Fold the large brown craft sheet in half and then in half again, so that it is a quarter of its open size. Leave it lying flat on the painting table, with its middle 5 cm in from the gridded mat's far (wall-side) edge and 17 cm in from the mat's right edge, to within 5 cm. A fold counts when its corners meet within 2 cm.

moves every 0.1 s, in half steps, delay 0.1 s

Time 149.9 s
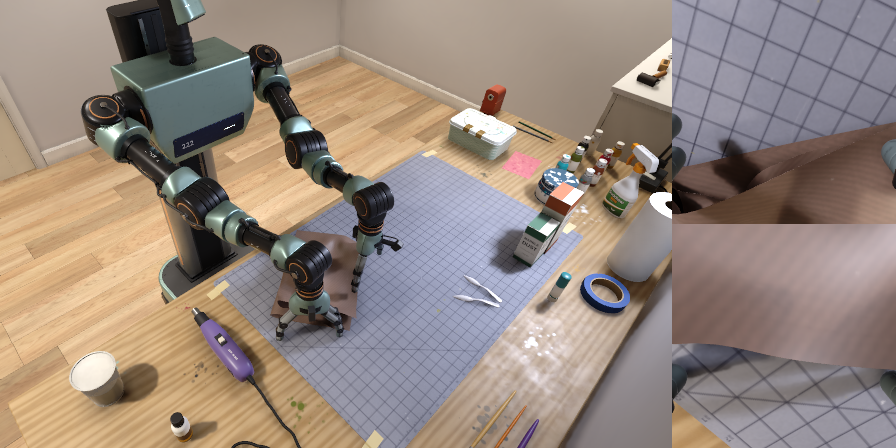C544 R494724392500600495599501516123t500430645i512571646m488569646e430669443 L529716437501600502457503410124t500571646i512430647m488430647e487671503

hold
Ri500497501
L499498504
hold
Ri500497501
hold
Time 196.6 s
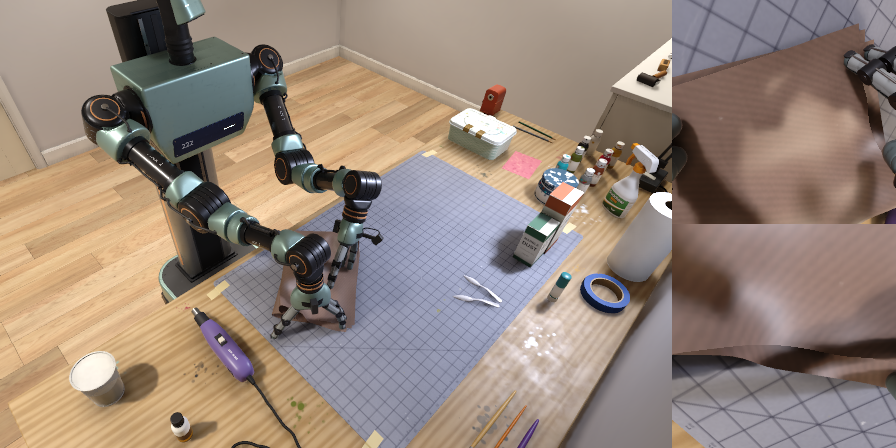C544 R495725396503599490597500526126t500411638i512581643m488572645e429677448 L512714430481589459469455416124t500571646i512430646m488431647e478693512

L509504537499492498500
L508502541499494498500m500499499
L508500541499494498500
L507500537500494498500m500498499
L505500530500496498500m500496499
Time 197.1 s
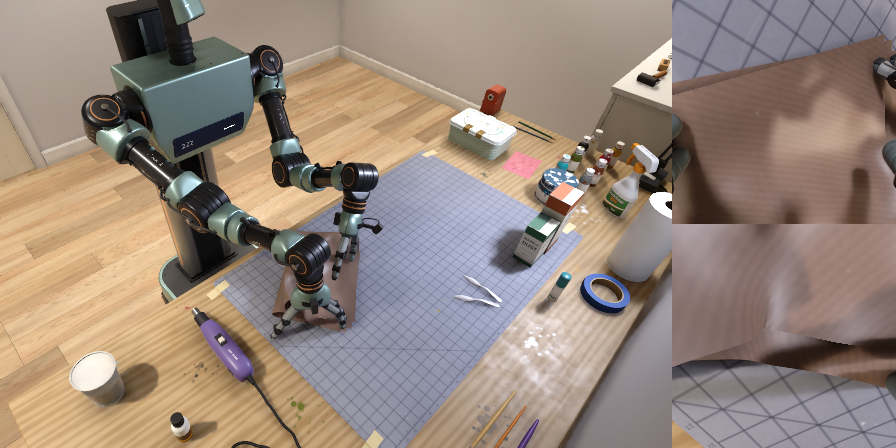C544 R495725396503599490596500526126t500411638i512582643m488572645e429677448 L514715439486589456474454415123t500571646i512430646m488433647e476700517

L504500524500496498500m500496499
L503500513
hold
Lm500496499
hold
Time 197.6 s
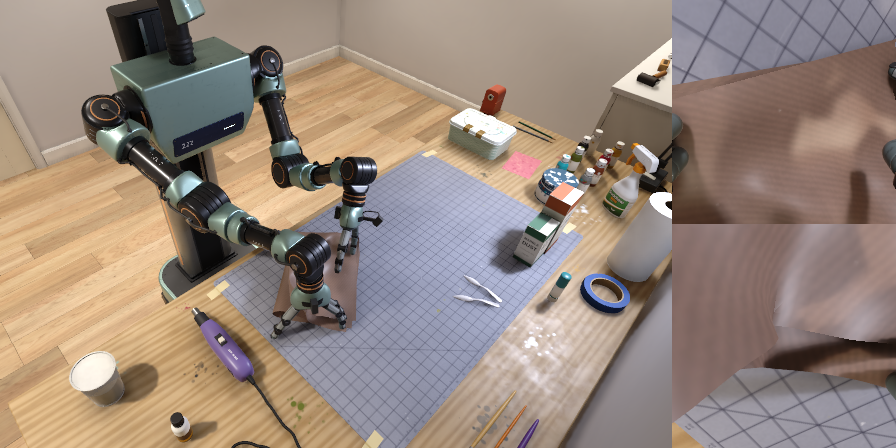C544 R495725396503599490596500526126t500411638i512582643m488572645e430677448 L515715443488589456476454414123t500571646i512430647m488431647e475703520

hold
Lm500496498
L501500502
L501504502
L500510502m500495499
L500512502m500495499
L500512500
L500514500
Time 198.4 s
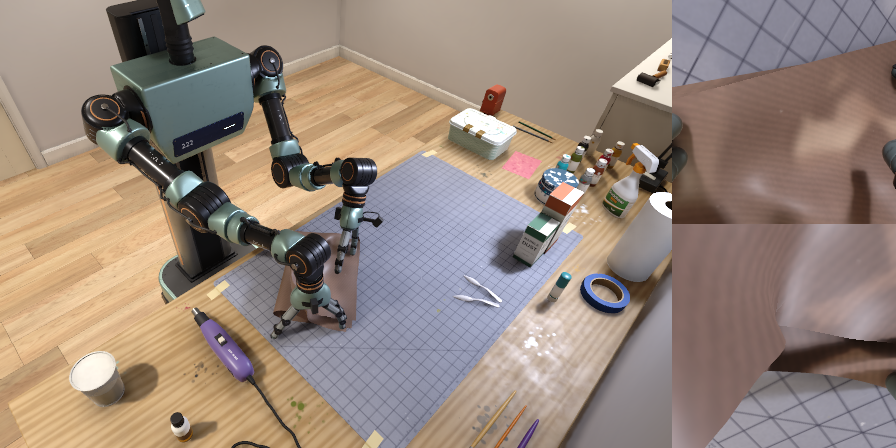C544 R495725396503599490596500526126t500411638i512582643m488572645e430677448 L515716444488589456476455414123t500571646i512430647m488431647e475703520

Lm500494498
hold
hold
hold
R495504505500498508500t500506503i500490504m500498501 Lm500493498
R495496505500496508500t500516508i500491504m500496502
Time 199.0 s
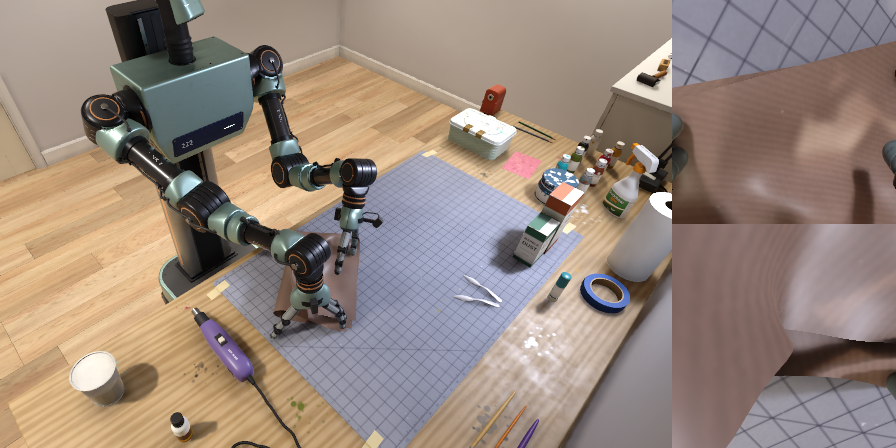C544 R495725396503599490597500526126t500411638i512582643m488572645e430677448 L515716444488590457475456414123t500571646i512430647m488431647e475703520

R497486503502494509500t500522510i500485506m500490503
R498478501504492507500t500512505i500490503m500499501 Lm500493498
R498472500505490505500t500511504i500489504m500493502 L500510502
R498472501505490505500t500519505i500484505m500485503
R499480506t500499500i500499500m500499500 Lm500492498
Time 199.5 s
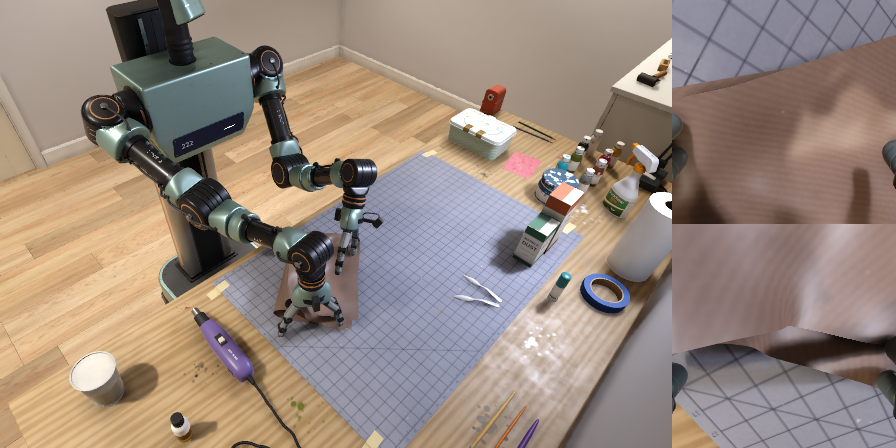C544 R495721396499600493595503532121t500430647i512569647m488567647e431672446 L515716444488590458476456413124t500571646i512430646m488431647e475702520

R501488506501498502500t500507501i500493501m500494501
Rt500489495i500508496m500512497
R500496502 Lm500492497
hold
hold
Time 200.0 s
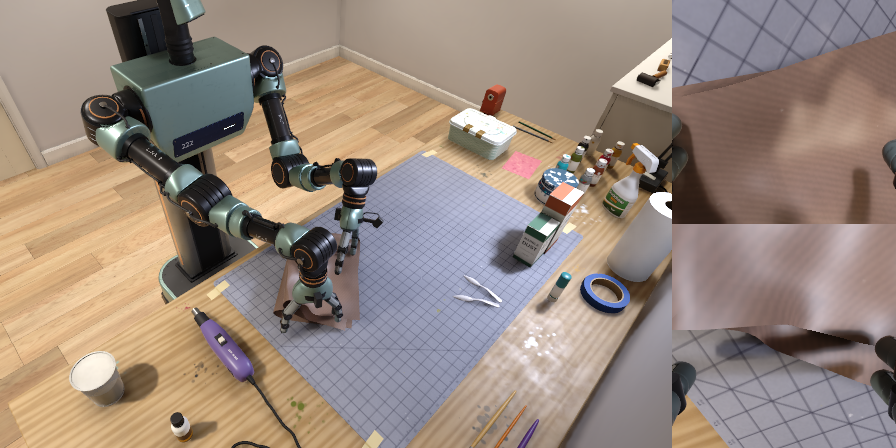C544 R495719397497600495594504534117t500432647i512566648m488566648e432669445 L515716444488590458476456414124t500571646i512430646m488431647e475702520

R504490507500494500500
R509484515500490500500 Lm500492497
R513484522500488502500
R515492524500486502500
R514502520500488502500
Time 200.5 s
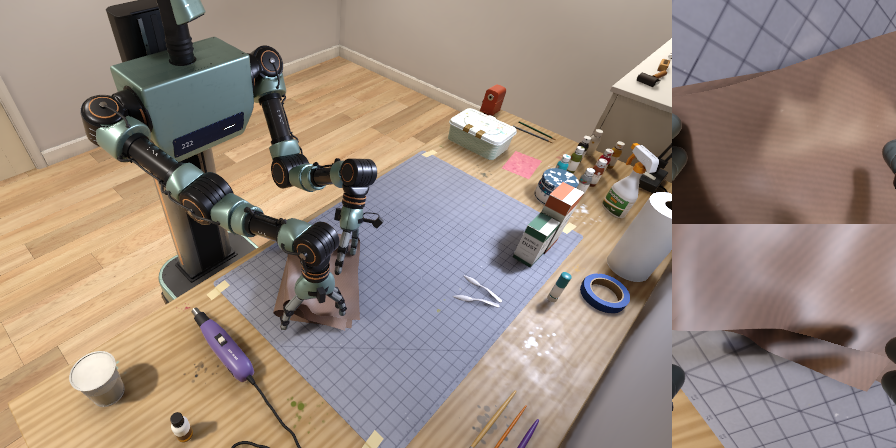C544 R496716399497600495592505540124t500429645i512570646m488570647e433668447 L515716444488590458476456414124t500571646i512430646m488430647e475703520

R511512515501490502500 Li500501501
R506518510 Lm500491497
R501522504
R497524503
R498518501 Li500501500
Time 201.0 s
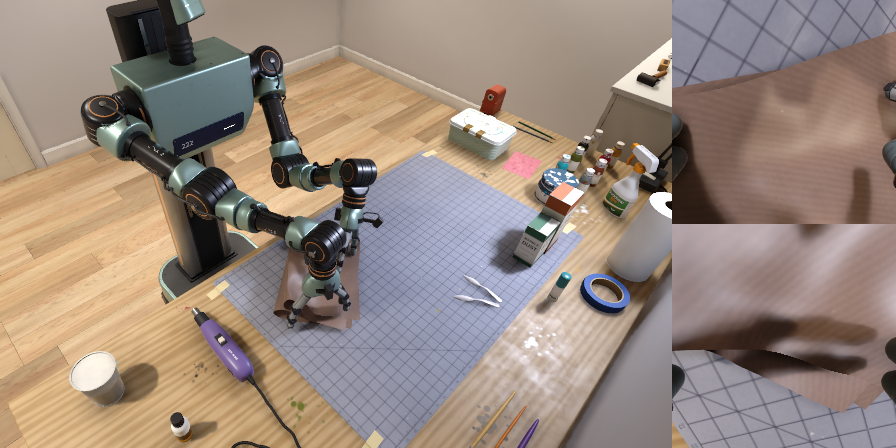C544 R499720402496600495588506546124t500429645i512570646m488570647e434666448 L515716444488590457476456414124t500571646i512430647m488430647e475703520

R500512502 Lm500491496
R500508500
hold
R498500501
Lm500491497
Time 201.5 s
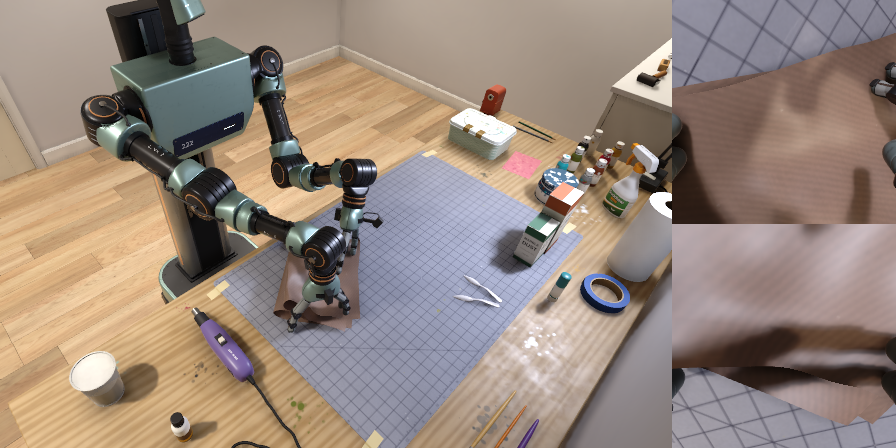C544 R499723402496600495589506546124t500429645i512570646m488570647e434666448 L515716444489590457476456414124t500571646i512430646m488430646e475703520

hold
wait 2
R498504501
R498510501i500500501
R497516503
R497518503
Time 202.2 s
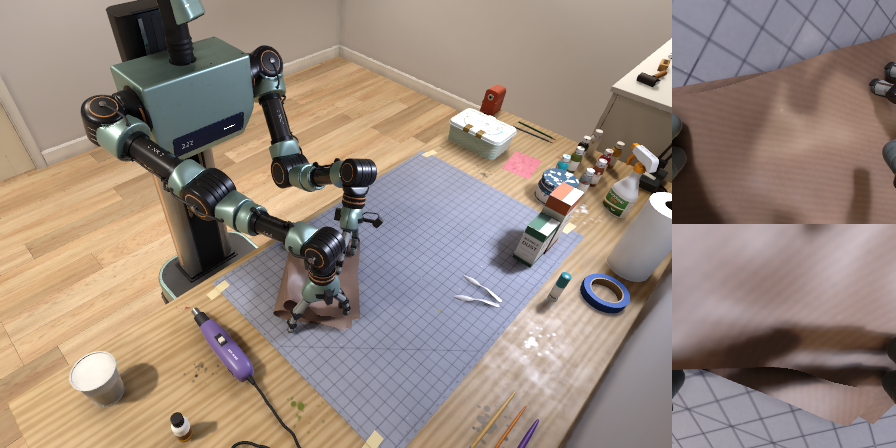C544 R499723402497600495589505546125t500429645i512570646m488570646e434666448 L515716444489590457475456414124t500571646i512430646m488430646e475703520

Li500502501
hold
Lm500491498
hold
L500510500
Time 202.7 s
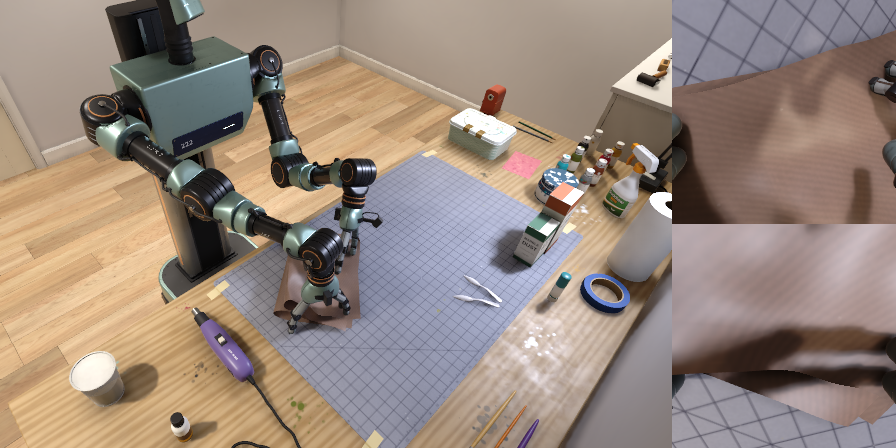C544 R499724402499600497588503547125t500429645i512570646m488570646e433666447 L515716444489590457475456414124t500571646i512430647m488430646e475703520

L500504500m500491497
L501498502i500499500
Ri500499501 L503496513
Rm500499501 L504498526
L505500538m500493497
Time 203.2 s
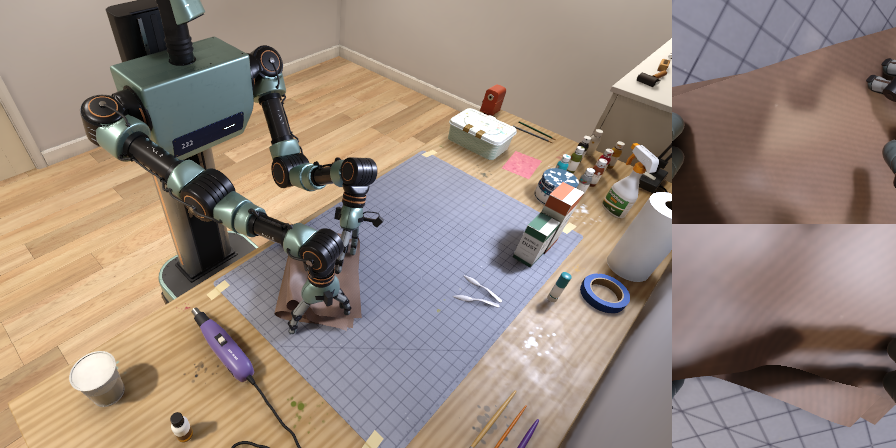C544 R500724402499600497588502547126t500429645i512571646m488571646e434666447 L515716444488589457476455414124t500571646i512430647m488429647e475703520

L506500541
Ri500497501m500497501 L505504538
Ri500496501 L504504532m500493496
R493514502i500495502m500496501 L504506526
L503504519m500488495
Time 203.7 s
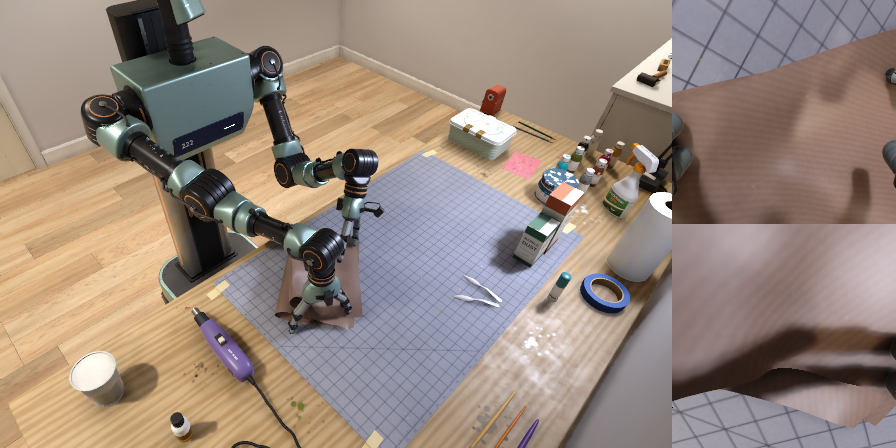C544 R500724402499600497588502547126t500429645i512573646m488572646e434667447 L516715453488589456475454415122t500571646i512430647m488434648e477707526

Ri500494503m500495502 Li500498499m500486495
Ri500493503 Li500496498m500484494
Rm500494502 Li500495498m500484494
Ri500493503 Lm500484494
Ri500492502 Li500494498m500485495
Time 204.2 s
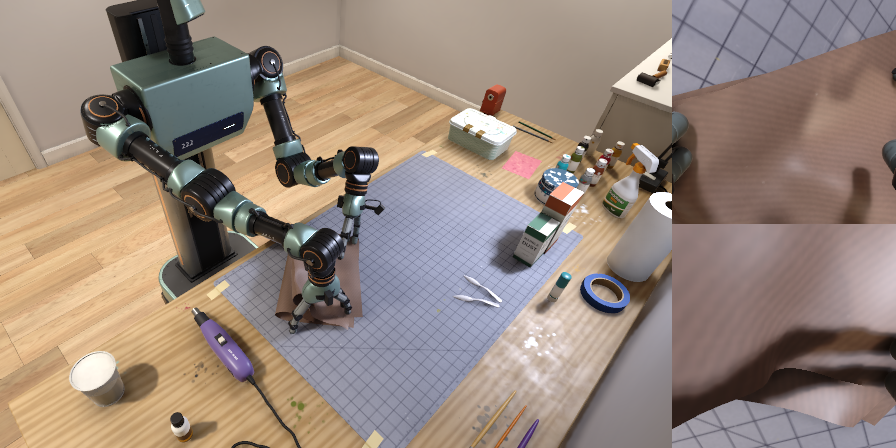C544 R500724402499600497588502547126t500429645i512572646m488572646e434666447 L517715455488589456475454415121t500571646i512433648m488433647e478707528

Rm500494501 L499506504m500486495
Ri500492502 L499510504i500493497
Ri500492503m500494502 Li500493497m500487495
Ri500492503 L501512504
Ri500491503 L501512504i500492497
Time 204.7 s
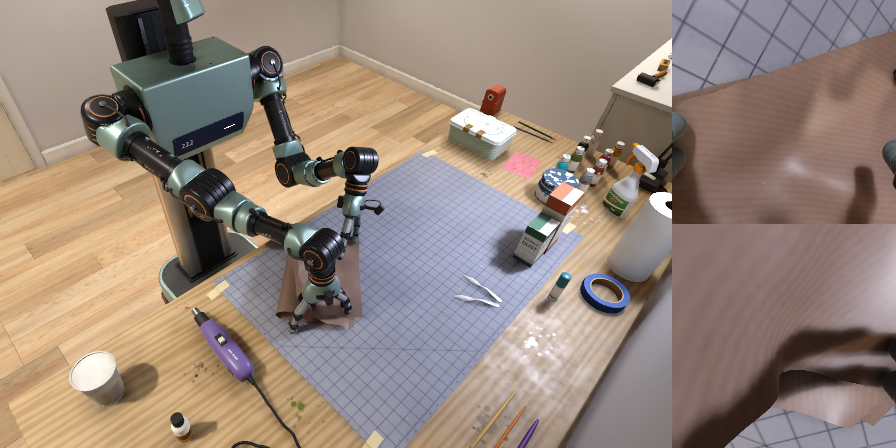C544 R500724402499600497588502547125t500429645i512572646m488570646e434666447 L517716455488589456475454415123t500571646i512432647m488429646e477708528

L501512504
Ri500490503 Li500491498
L501512504
hold
Ri500490503 Li500491497m500488496
Li500490496
Ri500489504
Lm500489496
R490514500496502507500 L500508502
Ri500488504 L499502498
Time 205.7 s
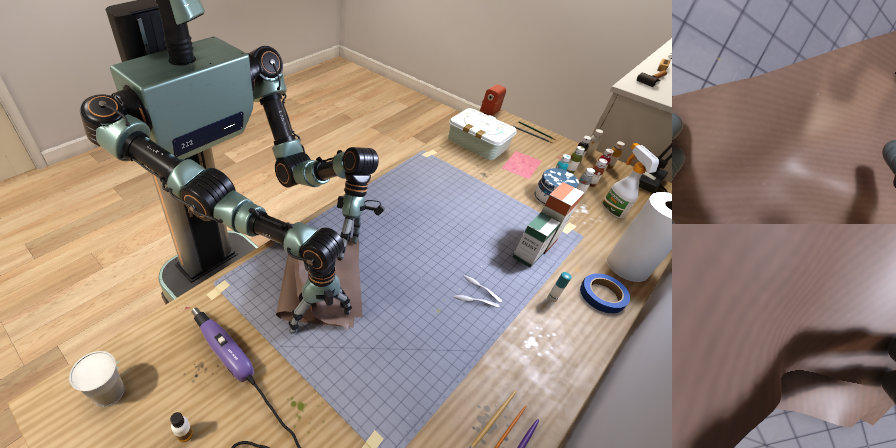C544 R500724403499600497588502547125t500429645i512571646m488570647e434666447 L517716455488589457475455414125t500571646i512430647m488429647e477707527

L499494494498498501500
L501482494498496501500m500492496
L507468496496494499500i500496498m500497498
R489516501 L516460500495490495500i500499499m500505502
Rm500497501 L533460516495488495500i500504502m500509504
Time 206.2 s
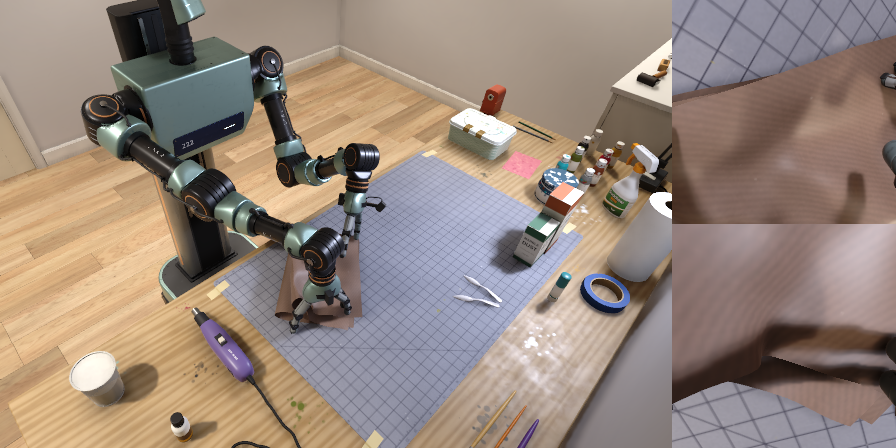C544 R500724402499600497588502547124t500429645i512570647m488569647e434667447 L518711454490589455478454414126t500571646i512423644m488420643e478706526

L552466540495488495500i500506503m500509504
Ri500488503 L556478549497490495500i500506503
L545490544497492495500
Rm500498501 L528498528m500502500
L512500511
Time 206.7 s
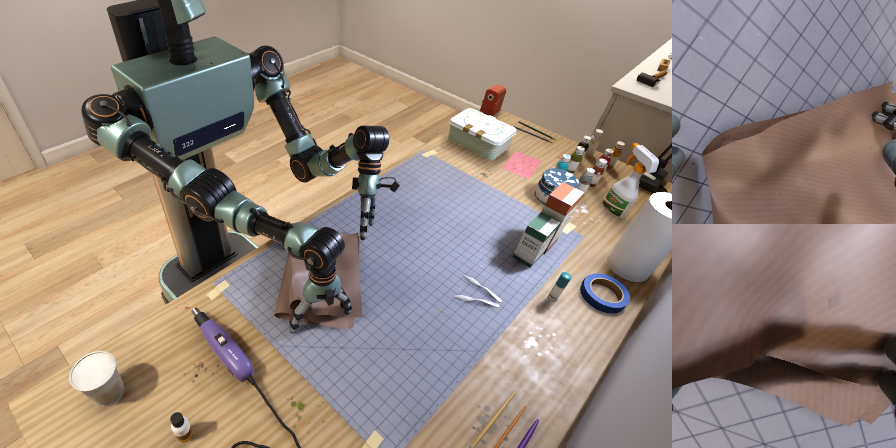C544 R500724403499600496588502547123t500429645i512569647m488568647e434667447 L530705463499587451484452414125t500571646i512429647m488429647e488706534

Ri500489503 Li500501500
Rm500499500
hold
Ri500489503
Rm500500501 L499500498
Rm500500501 L499500496
L499500496
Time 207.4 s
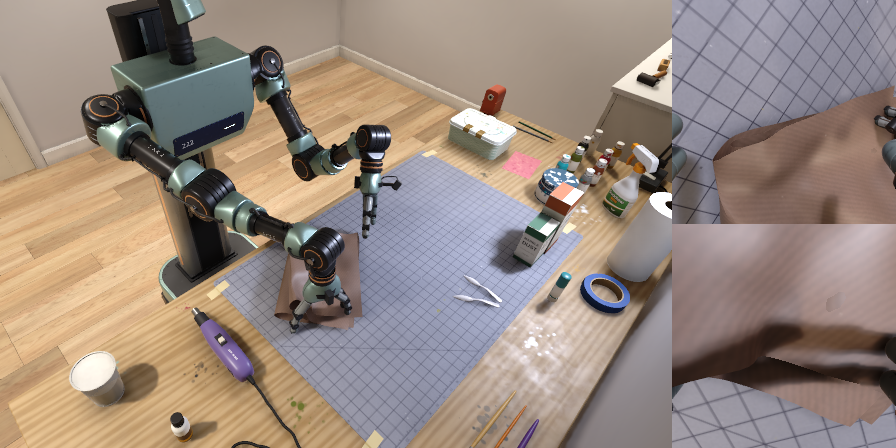C544 R500724403499600496588502547123t500429645i512570647m488569647e434667447 L531705464499587451484452414124t500571646i512430647m488430647e490706535

Ri500490503m500501500
hold
hold
Rm500500499
hold
Rm500501499
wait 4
R489506501 L500500490506500493500
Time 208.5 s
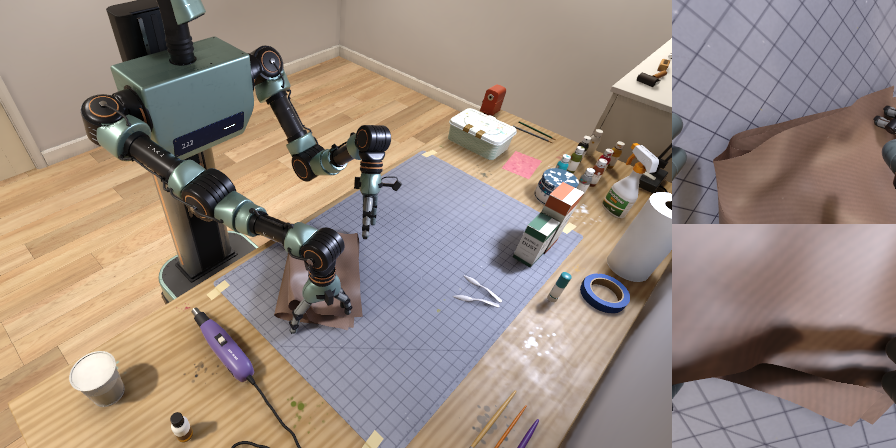C544 R500724402499600497588502547124t500429645i512570646m488570646e434667447 L531705463499587451484452414124t500571646i512430647m488430647e490706535

R488496499 L501500480512502486500
R488482497497504505500 L501502469516502483500
R485468492497508503500 L502502466518502486500
R484464482498510501500i500501499 L501504463521504491500
R481472470498512500500i500507498 L499504463522504493500
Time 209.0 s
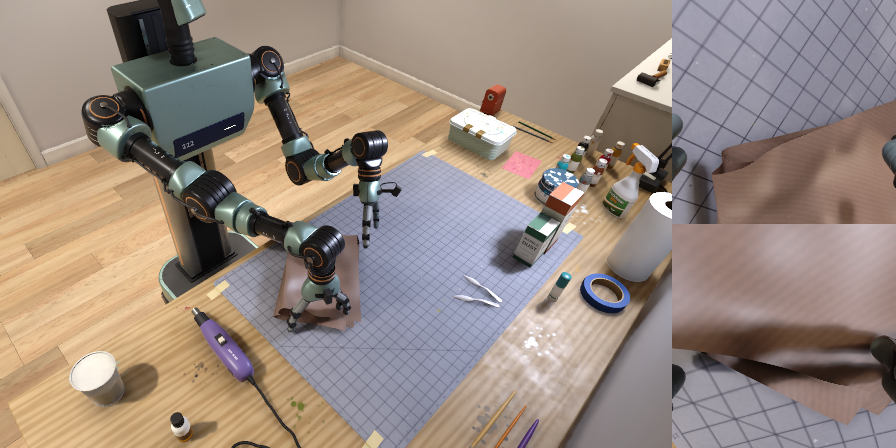C544 R499721401497600496590505544120t500429645i512561649m488570646e433667447 L532707458506592461478463410124t500571646i512430647m488430647e485703525

R478484464499516498500i500509497 L497508460524506496500
R476494463499518498500i500507498 L497508460523506499500
R478500466499518498500 L495508462524506504500
R479502468499516498500 L495508464522506503500
R485502478499512498500 L493512463519506505500
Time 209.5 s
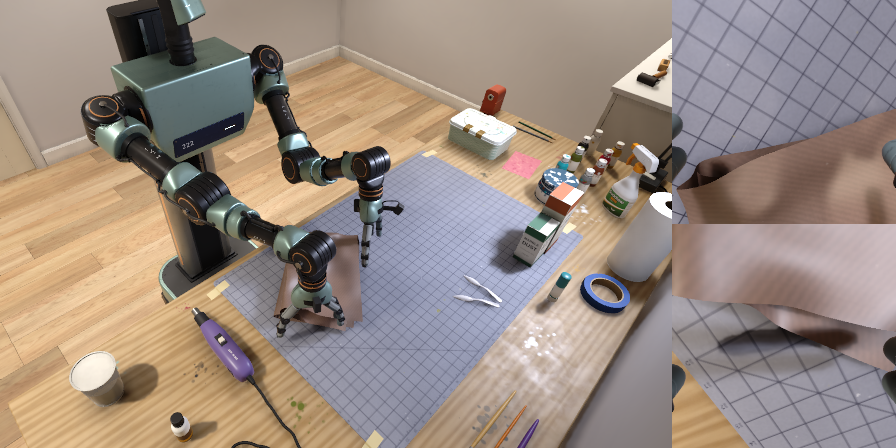C544 R494717392498600495595504531124t500429645i512569647m488570646e431665442 L532709448506598481473483405124t500571646i512430647m488430647e484691513

R487502486499506498500 L492514467517506504500
R493500496499502498500 L493518471516506504500
L494522476514506501500
R497498503 L495522486512506501500
L497516495510506502500
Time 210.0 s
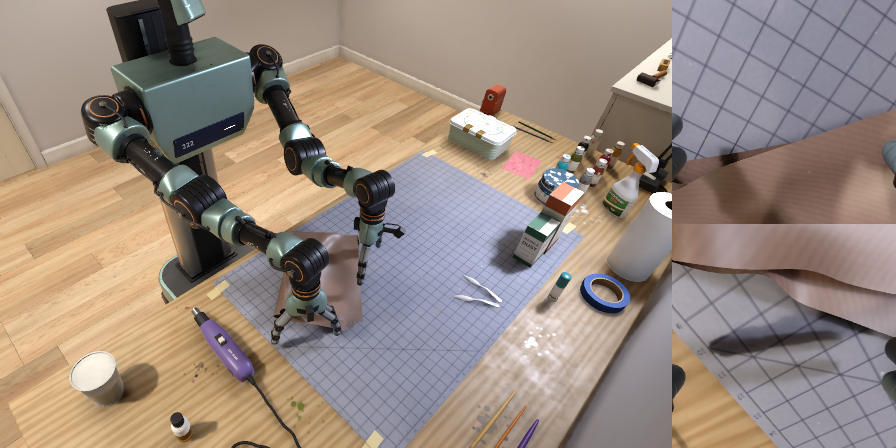C544 R492718388499600494597502525124t500429645i512570647m488570646e430665441 L530714439502600498468498405124t500571646i512430647m488430647e486677505

L500508502506504501500
hold
L499498504500500500500
hold
hold
hold
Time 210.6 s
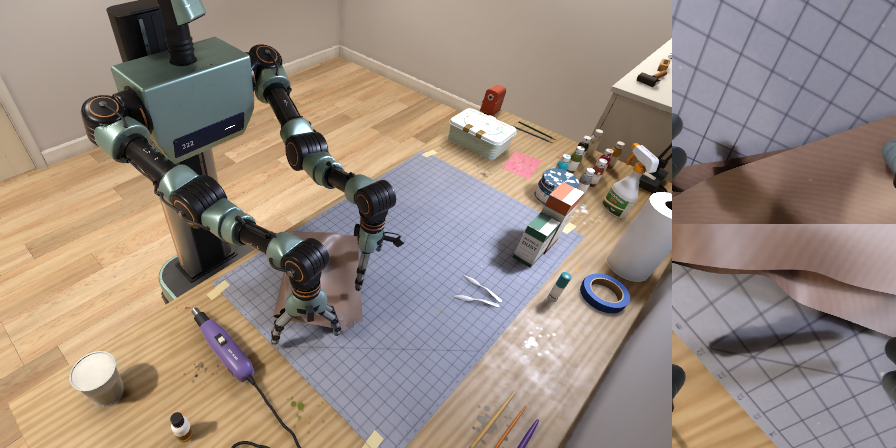C544 R492718388499600494597502525124t500429645i512570647m488570646e430665441 L530716439501600503465503406124t500571646i512430647m488430647e488673504

hold
L497496505
R495496505
hold
L497498503
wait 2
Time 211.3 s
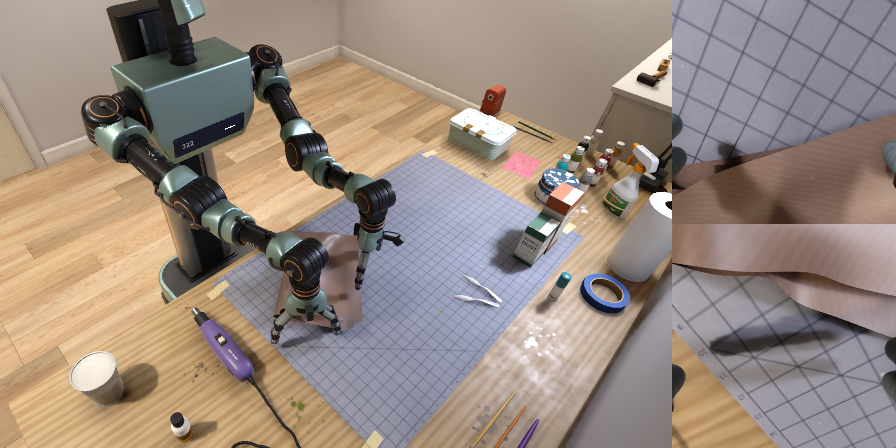C544 R492718388499600494597502525124t500429645i512570647m488570646e429666441 L530716439501600503465503406124t500571646i512430647m488430647e487673504

R502508509 L493514504
R506518516 L489528503
R503524513 L489534503
R498524508 L495526503
R495514503 L497514503
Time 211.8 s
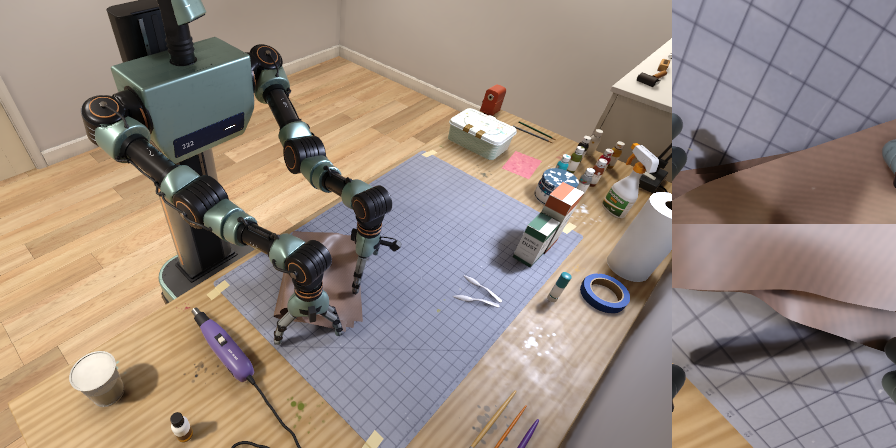C544 R493722390499600494597502526124t500429645i512570647m488570646e430667442 L528722439501600503465503406124t500571646i512430647m488430647e486676504

hold
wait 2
R497498503
L498502501
L500504502
L499506504
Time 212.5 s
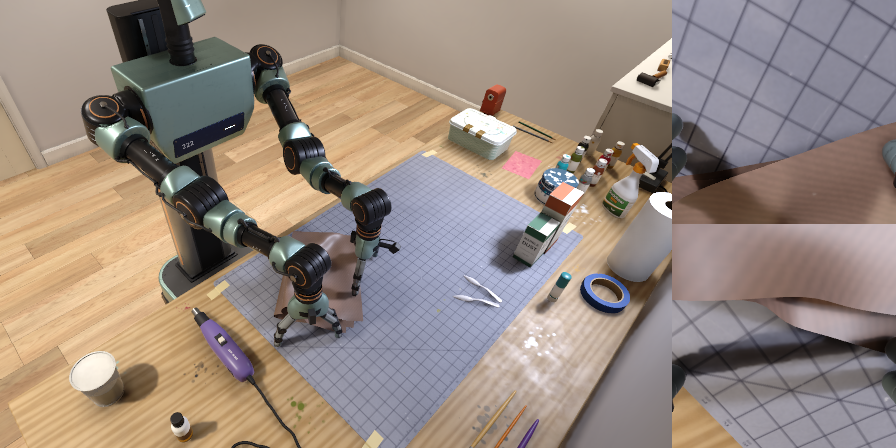C544 R493724390499600494597502525124t500429645i512570646m488570646e430667442 L528723439501600503465503406124t500571646i512430647m488430647e486677505

L499508504
hold
hold
Lt500499500
hold
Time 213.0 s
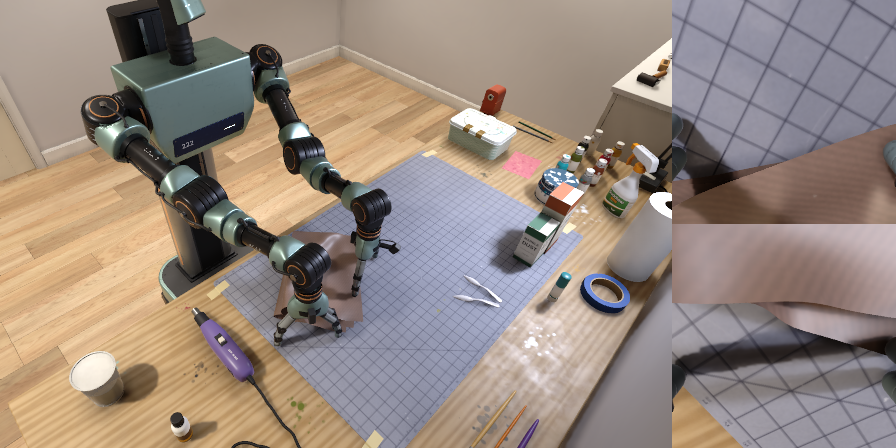C544 R493724390499600494597502525124t500429645i512570646m488570646e430667442 L529724439501600501465502406124t500571645i512430647m488430647e486678505

L497506503
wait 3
R498500501
R498502501
R497502503
R497504503
hold
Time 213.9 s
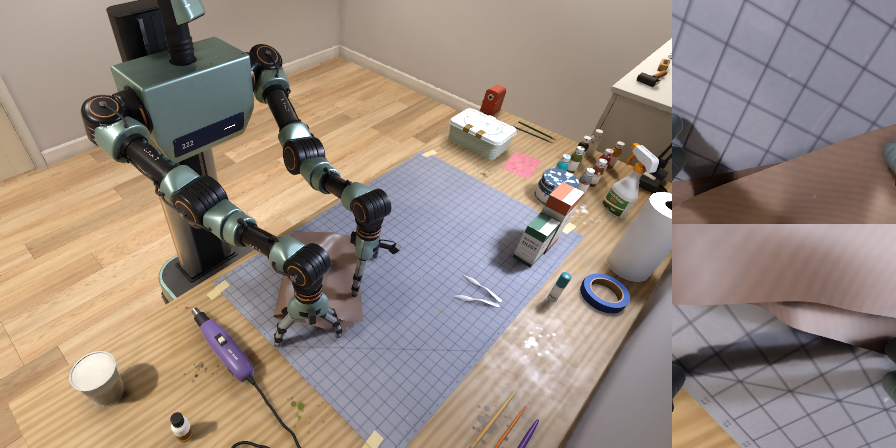C544 R493724390500600494597502525124t500429645i512570646m488570646e430667442 L528724439501600501465502406124t500571645i512430647m488430647e486678505

hold
Lt500499501
hold
R499504504500502502500
R501504506498502501500
R504502509
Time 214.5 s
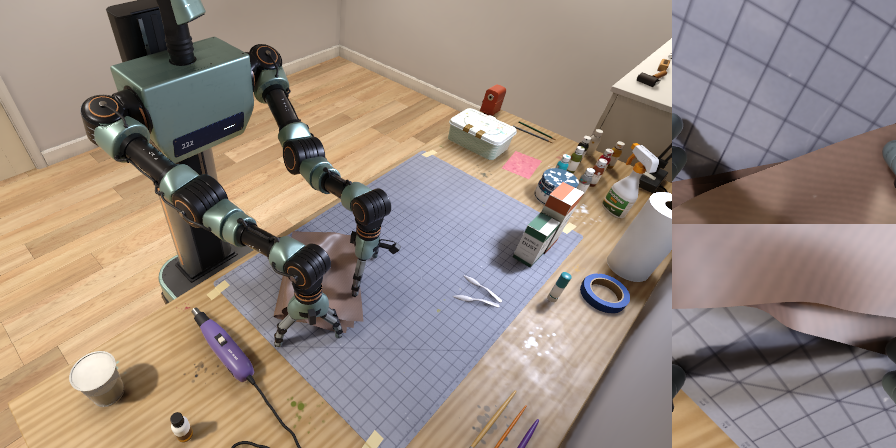C544 R494724390500600494597501525124t500429645i512570646m488570646e430666441 L528724439501600501465501406124t500571646i512430647m488430647e486678505

R507504512496502501500
R507504512496502501500
R507504512496502501500
R507504512496502501500
R509504513496502501500
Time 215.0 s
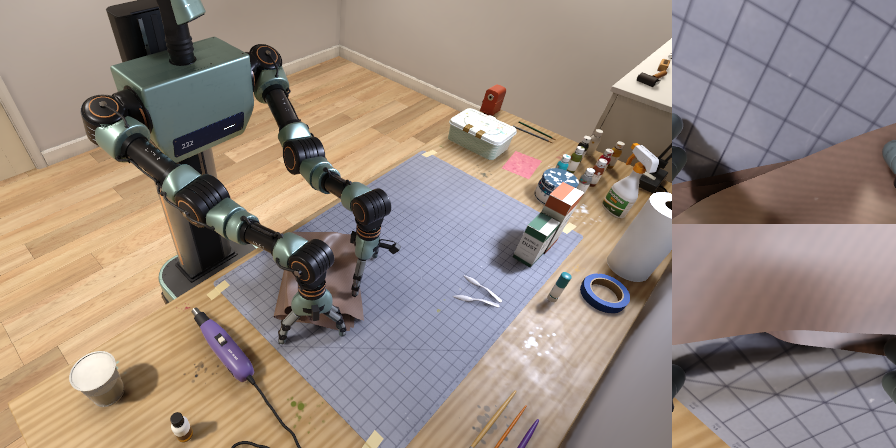C544 R496724392501600491597501523123t500429645i512569647m488570646e431668443 L528724439501600501465501406124t500571646i512430647m488430647e486678505

R509504515496502501500i500502500 Lt500499500
R509504515498502501500
R505506512498502501500i500503500
R504506509498502501500i500504500
R502506509
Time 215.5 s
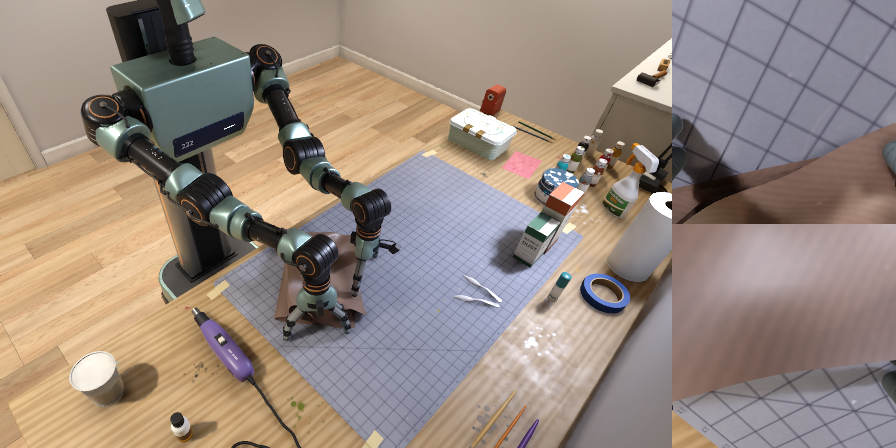C544 R498724393502599488598501521124t500429645i512568647m488570646e432668445 L528724439501600501465502406124t500571645i512430647m488430647e486678505

hold
Ri500503499
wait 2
L500496502504500499500
L500484502506500499500t500499501
Ri500502499 L505470505
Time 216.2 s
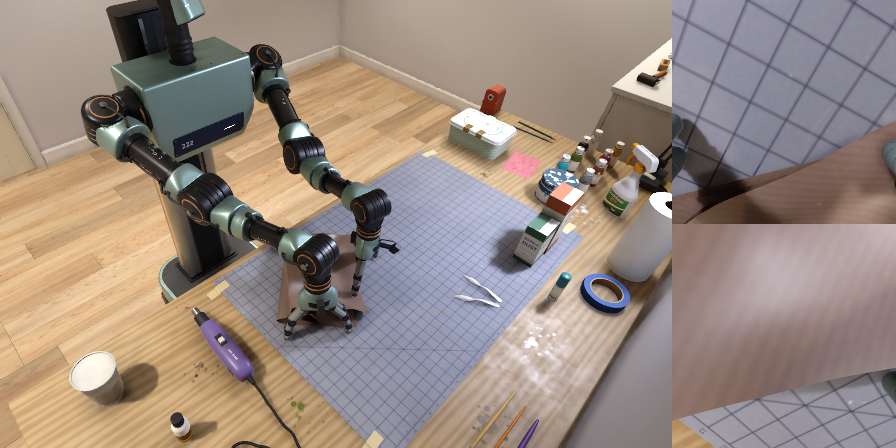C544 R499724394502599488598501520125t500429645i512571647m488570646e432668446 L529724439501600503465503406123t500571645i512430647m488430647e486677505

L510464509t500501500
L510474509
Ri500499500
Ri500498500
Ri500497501
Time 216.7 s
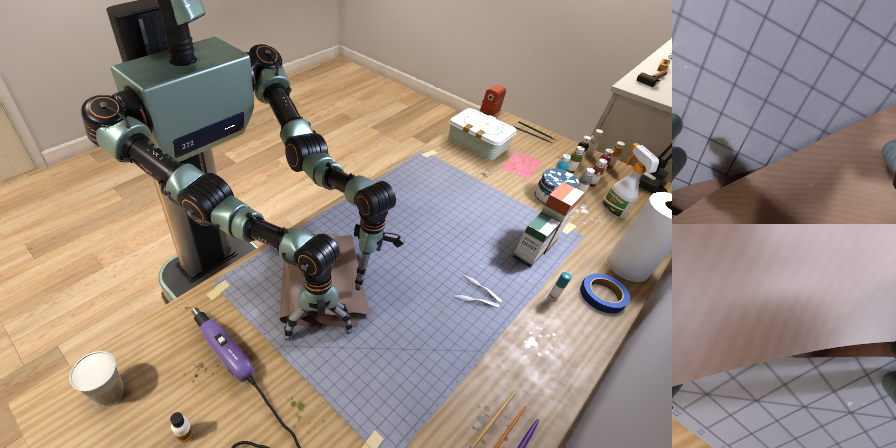C544 R499724394502599488598501520126t500429645i512573645m488570646e432668446 L530718440501600504465504406124t500571646i512430647m488430647e488674504

hold
Ri500496502
hold
Ri500495502
hold
Ri500495502
Ri500494502
hold
Ri500494502 L503504503
Ri500494502 L514516503
Ri500493502 L517526504500502500500
L512528503
L504522501
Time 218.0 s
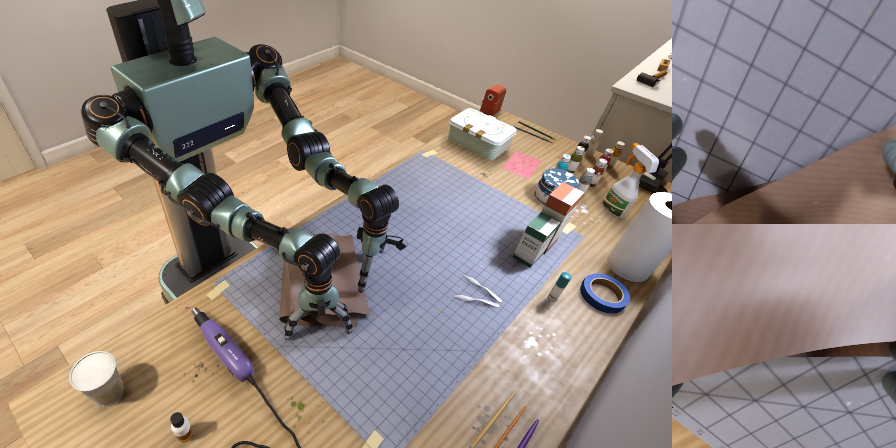C544 R499724394502599488598501520125t500429645i512572646m488570646e432668446 L533722441501600504465504407124t500571646i512430647m488430647e489673505

Ri500493502
L497506503
Ri500494502
hold
Lt500499500
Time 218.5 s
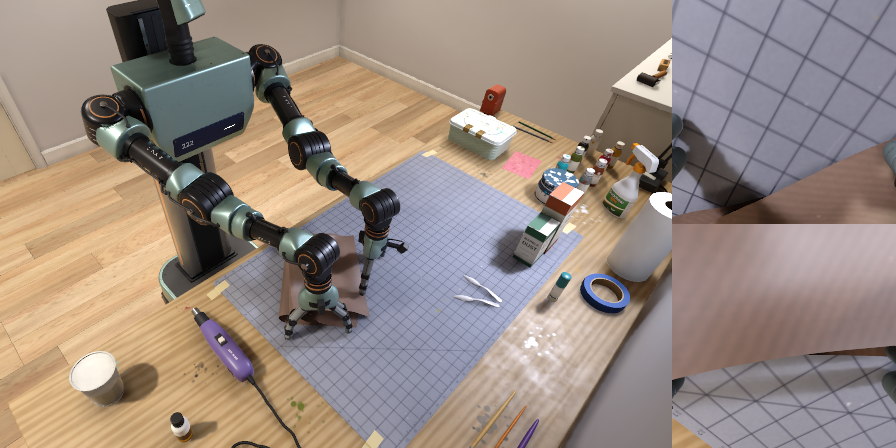C544 R499724394502599488598501520124t500429645i512570646m488570646e432668446 L534724440501600503464503407124t500572645i512430647m488430647e490673505

hold
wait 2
R495506503
R495508503
Ri500495502
hold
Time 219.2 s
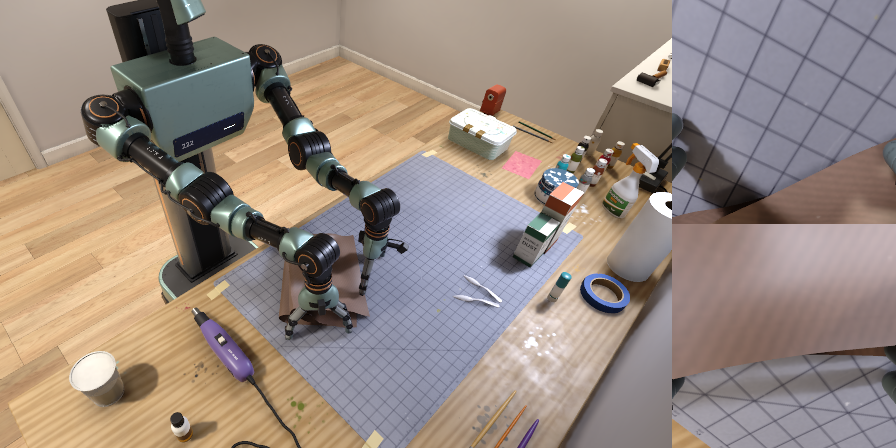C544 R499724394502599488598500521124t500429645i512569647m488570646e432668446 L534724440501600503464503407124t500571645i512430647m488430647e490674505

R493508504
Ri500496502
Lt500499501
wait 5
L499504504
Ri500496501
L497502503
hold
Lt500498500
hold
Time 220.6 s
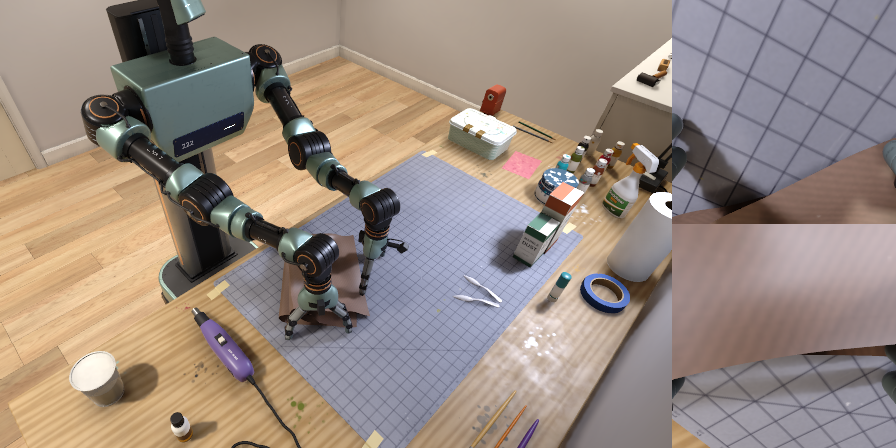C544 R499724394503599488598500521124t500429645i512570647m488570646e432669446 L534724441501600503464503407124t500571645i512430647m488430647e490674505

hold
L498504501
Ri500497501 L494504499t500498501
L491502496
L487504493
L486504490
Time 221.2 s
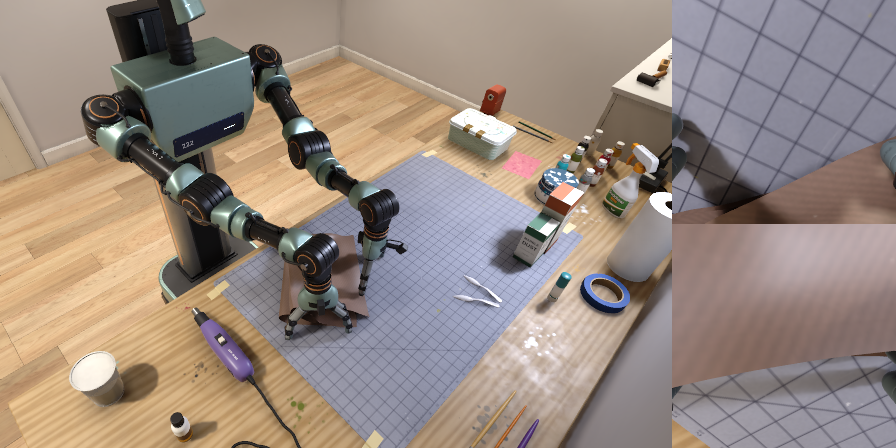C544 R499724394502599488598500521124t500429645i512570646m488570646e432669446 L533724439501600503464503407122t500569646i512430647m488430647e490673505

L484504490t500501500
L482504489
Ri500497502 L482504489t500502500
L484504490t500502500
L483504492
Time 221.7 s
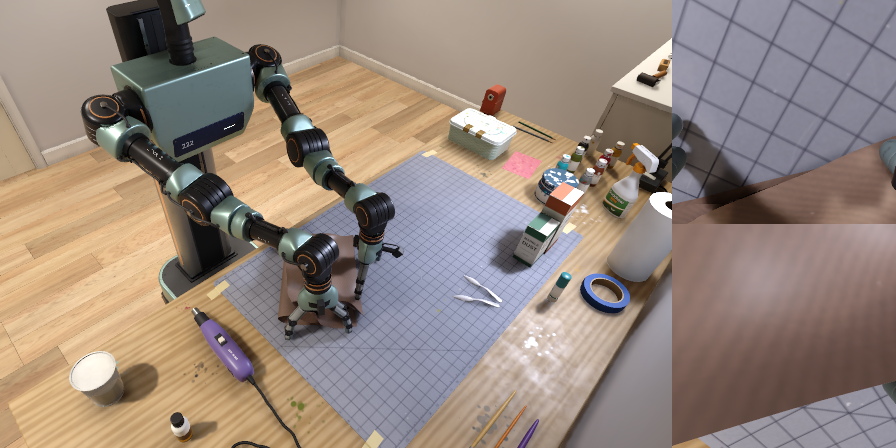C544 R499724394502599488598500521124t500429645i512570647m488570646e432669446 L530724436501600503464503407122t500570646i512430647m488430647e489670503

L485504492t500502499
L487504493t500502499
Ri500497501 L488504497
hold
hold
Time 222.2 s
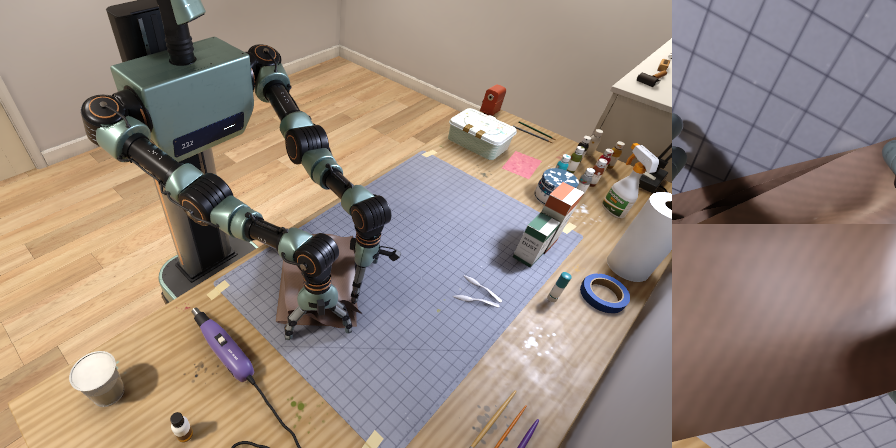C544 R499724394503599488598500521124t500429645i512570647m488570646e432669446 L528724434501600503464503407124t500571645i512430647m488430647e488666501

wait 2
L493504502
Ri500498500 L493506502
L491508504
Rt500500501 L489508503
L486508505
L486508505
Rt500501500
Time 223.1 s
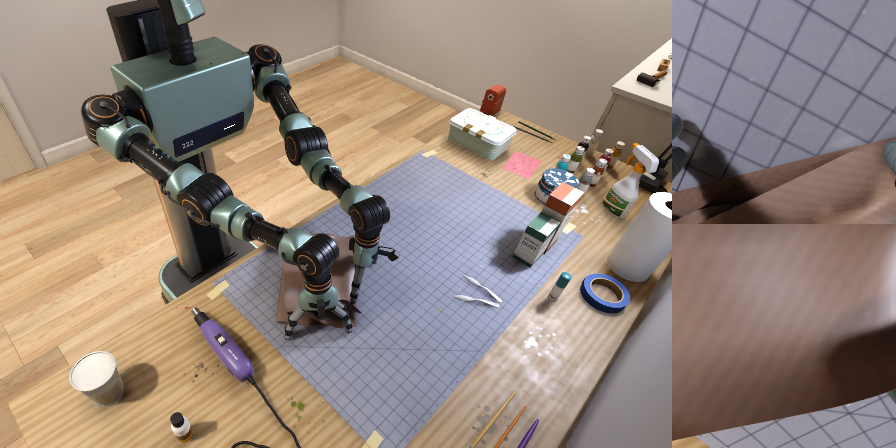C544 R499724394502599488598500521124t500429646i512570646m488570646e432668446 L527724434501600502465503406124t500571645i512430647m488430647e487668502

hold
Ri500497502
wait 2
R495502503 Lt500500501
R493494502
R487484495t500499499
R481476485 Lt500499500
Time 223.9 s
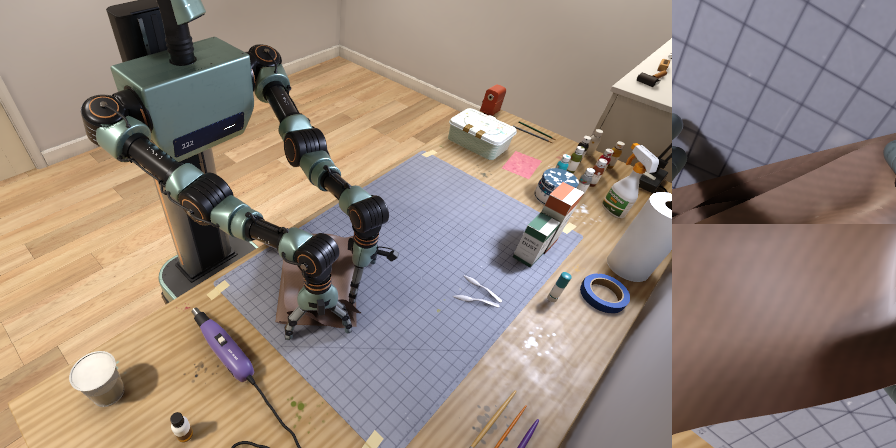C544 R499724394502599488598501521123t500430646i512569647m488570646e432668446 L527724434501600502465502406124t500572646i512430647m488430647e487669502

R474468479t500499500i500501500
R472464481i500502499
R473462485
R477466492 Lt500498501
R486480499i500501499
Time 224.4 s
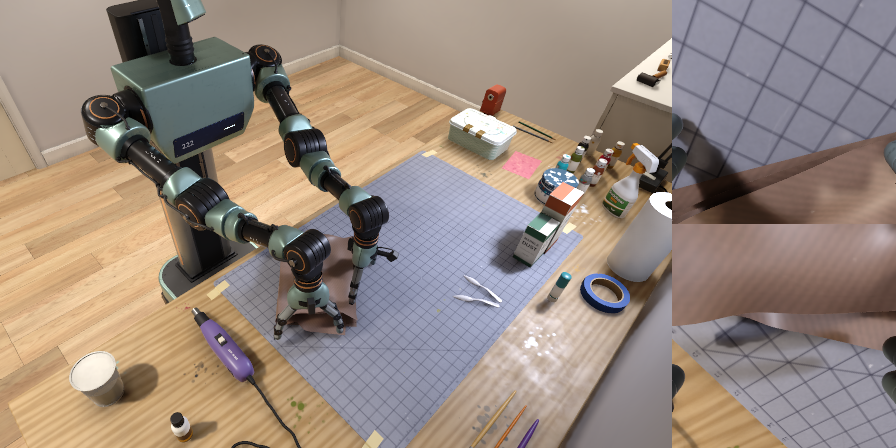C544 R493716389501599488598502521124t500428646i512569647m488570646e430671444 L527724433501600502464502407124t500572645i512430647m488430647e487669502

hold
hold
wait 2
Lt500498501
R500498500
Lt500497501
